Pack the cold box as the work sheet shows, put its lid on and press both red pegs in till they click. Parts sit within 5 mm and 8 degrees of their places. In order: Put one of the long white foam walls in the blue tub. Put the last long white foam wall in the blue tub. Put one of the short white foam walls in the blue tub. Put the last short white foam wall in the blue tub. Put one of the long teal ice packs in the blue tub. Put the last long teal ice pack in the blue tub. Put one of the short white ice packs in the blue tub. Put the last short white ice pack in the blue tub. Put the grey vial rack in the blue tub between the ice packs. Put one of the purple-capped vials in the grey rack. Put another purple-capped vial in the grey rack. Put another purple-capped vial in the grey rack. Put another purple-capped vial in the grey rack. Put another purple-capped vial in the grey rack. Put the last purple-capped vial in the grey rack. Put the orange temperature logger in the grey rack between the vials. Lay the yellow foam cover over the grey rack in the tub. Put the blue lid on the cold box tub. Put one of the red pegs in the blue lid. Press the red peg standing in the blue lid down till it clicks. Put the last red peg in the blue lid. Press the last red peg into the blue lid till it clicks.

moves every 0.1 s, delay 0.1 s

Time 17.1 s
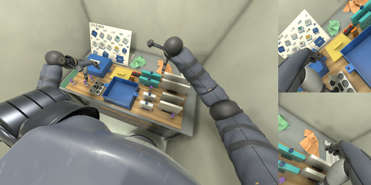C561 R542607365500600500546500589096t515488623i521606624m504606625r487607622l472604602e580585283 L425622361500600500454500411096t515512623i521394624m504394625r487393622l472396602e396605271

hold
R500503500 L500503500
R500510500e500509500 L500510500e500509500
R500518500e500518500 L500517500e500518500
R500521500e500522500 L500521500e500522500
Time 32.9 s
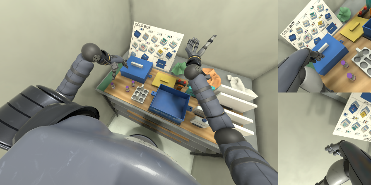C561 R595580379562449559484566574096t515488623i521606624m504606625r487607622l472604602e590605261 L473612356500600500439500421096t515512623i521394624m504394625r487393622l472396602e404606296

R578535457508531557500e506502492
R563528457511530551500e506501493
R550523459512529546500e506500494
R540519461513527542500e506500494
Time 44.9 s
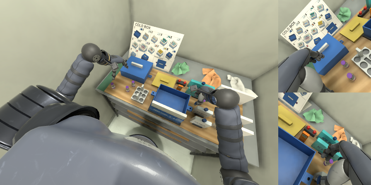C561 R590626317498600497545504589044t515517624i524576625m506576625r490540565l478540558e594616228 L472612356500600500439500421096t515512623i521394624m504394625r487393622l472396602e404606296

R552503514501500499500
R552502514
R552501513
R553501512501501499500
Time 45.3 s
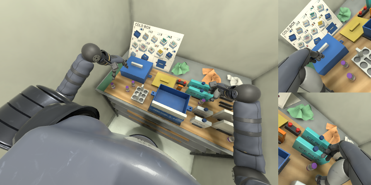C561 R613627324498600497544503590044t515517624i524576625m506576625r490540566l479540559e602611230 L472612356500600500439500421096t515512623i521394624m504394625r487393622l472396602e404606296

R553501513
R553501514501500499500
R553501515
R553502515502500499500
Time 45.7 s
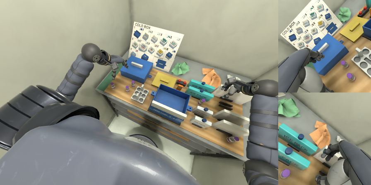C561 R634627329498600498545502589044t515517624i524576625m506576625r490540566l479540559e607606234 L472612356500600500439500421096t515512623i521394624m504394625r487393622l472396602e404606296

R551503514
R548504513
R539506511
R527508507
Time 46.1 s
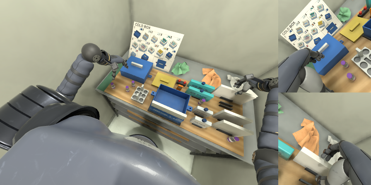C561 R656629335499600500545501589044t515517624i524576625m506576625r490540566l479540559e612597244 L472612356500600500439500421096t515512623i521394624m504394625r487393622l472396602e404606296

R513506503
R503503501
hold
hold
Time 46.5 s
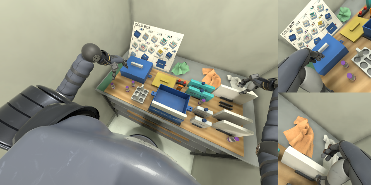C561 R664631337499600500545500589044t515517624i524576625m506576625r490540566l479540559e613593248 L472612356500600500439500421096t515512623i521394624m504394625r487393622l472396602e404606296

hold
hold
R500512501t500505500i500495500m500495500
R500524501
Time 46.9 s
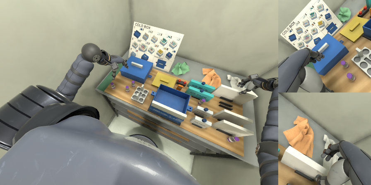C561 R664633337499600500545500589043t515518624i524575625m506575625r490540566l479540559e613593248 L472612356500600500439500421096t515512623i521394624m504394625r487393622l472396602e404606296

R500523501t500505500i500495500m500495500
R500514501t500504500i500495500m500495500
R500507500t500504500i500495500m500495500
R499502500t500504500i500494500m500495500
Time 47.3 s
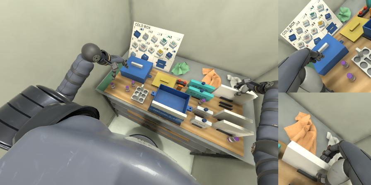C561 R664640337499600500545500589030t515524624i524568626m506568625r490540566l479540559e611594249 L472612356500600500439500421096t515512623i521394624m504394625r487393622l472396602e404606296

Rt500505500i500494500m500495500
Rt500505500i500494500m500495500
Rt500505500i500494500m500495500
Rt500505500i500494500m500495500
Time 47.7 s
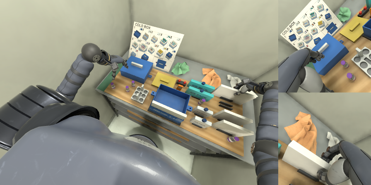C561 R664640337499600500545500589019t515528625i524562626m506562625r490540566l479540559e611595249 L472612356500600500439500421096t515512623i521394624m504394625r487393622l472396602e404606296

Rt500505500i500494500m500495500
R500500500t500500499i500499500m500498500
R500498500t500508497i499496498m500498498
R500487501t501515495i498493497m500496497r500500497l500500498
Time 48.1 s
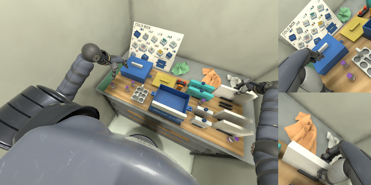C561 R664640337499600500545500589016t515528625i524559626m506559626r490540566l479540559e611595249 L472612356500600500439500421096t515512623i521394624m504394625r487393622l472396602e404606296

R501472500500498500500t502520494i498491497m500493497
R501457499500496500500i498491497r500500497l501500497
R498449499500495500500r500500497
R486451499500494500500t502517495i498490496m499492496l501500498
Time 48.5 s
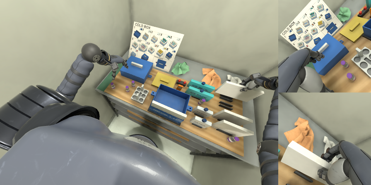C561 R664623337500600500540500591013t515531624i524559626m507560625r490540562l479540556e615590249 L472612356500600500439500421096t515512623i521394624m504394625r487393622l472396602e404606296

R474459498500493500500r500500497l500500498
R461476496500493500500
R450491496500493500500r500500497l500500498
R445500496500494501500
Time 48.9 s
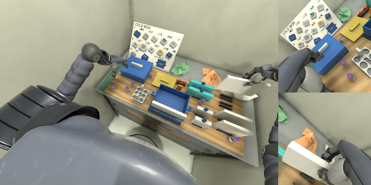C561 R651612336501600500532500595013t515531624i524558625m506559625r490540560l479540554e615591246 L472612356500600500439500421096t515512623i521394624m504394625r487393622l472396602e404606296

R443502497500494501500r500501498l500501498
R443502497499494501500
R445502497499494501500
R446502496500494501500r499501499l500501499
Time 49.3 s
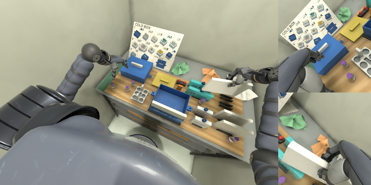C561 R626612335500600500523500597013t515531624i524558625m506559625r490541557l479541552e611599242 L472612356500600500439500421096t515512623i521394624m504394625r487393622l472396602e404606296

R446502496500494501500
R445501496499494500500
R444502496499494500500r500501499
R444502496500494501500
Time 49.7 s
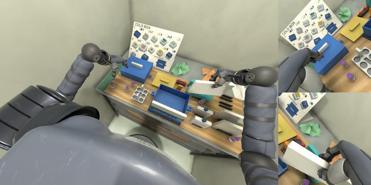C561 R599613333500600500514500599013t515531624i524558625m506559625r490542556l478541551e603606242 L472612356500600500439500421096t515512623i521394624m504394625r487393622l472396602e404606296

R445501496500494501500
R446501496500494500500
R446501495500494500500
R447501495499494501500
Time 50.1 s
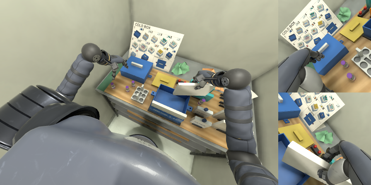C561 R578613331500600500506500600013t515531624i524558625m506559625r490542556l478541551e597610244 L472612356500600500439500421096t515512623i521394624m504394625r487393622l472396602e404606296

R450502496499494501500
R460506497500495500500
R472509498500496500500
R486507499500497501500
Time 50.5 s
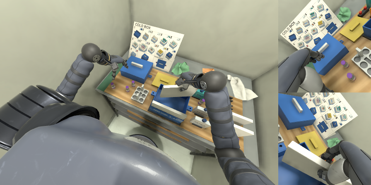C561 R558615330500600500498500600013t515531624i524558625m506559625r490542556l478541551e590613248 L473612356500600500439500421096t515512623i521394624m504394625r487393622l472396602e404606296

R496502500
hold
hold
R501513500500502500500
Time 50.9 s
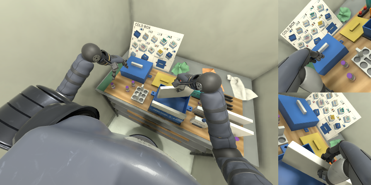C561 R556616330499600500496500600013t515531624i524558625m506559625r490542556l478541551e588614248 L472612356500600500439500421096t515512623i521394624m504394625r487393622l472396602e404606296

R502525501501505500500
R503521505501510501500
R504509509501515501500
R504504510500517500500e496498509
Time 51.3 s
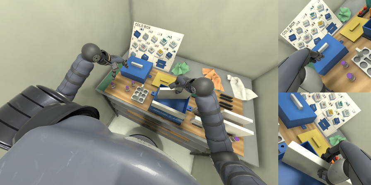C560 R557624332498600501507499600013t515531624i524558625m506559625r490542556l478541551e586616244 L472612356500600500439500421096t515512623i521394624m504394625r487393622l472396602e404606296

R504504511500517499500e503494512
R506504512500517499500e504492513
R506504511500517500500e503492513
R506506511501515500500e504492510
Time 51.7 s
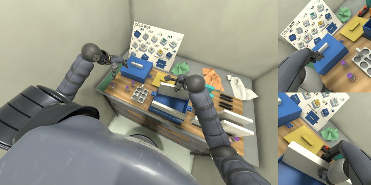C561 R559626337499600501536499593013t515531624i524558625m506559625r490542556l478541551e586614250 L472612356500600500439500421096t515512623i521394624m504394625r487393622l472396602e404606296

R505510510503513499500e505494506
R504515509505508498500e503499499
R503519507505502497500
R502518504503500498500
